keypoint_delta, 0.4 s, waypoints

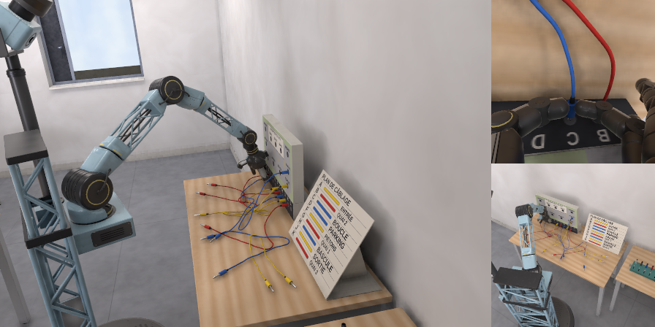R 38 845 1902, 27 94 23, -26 -16 95, 6, tips 0 -17 159, 30 95 176, 0 12 161, -30 95 176. Base. Camera 888, -3 37 93, 100 7 0

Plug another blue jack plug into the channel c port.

R490501497507498499503497507t500498500i500500500m500503499r500500500
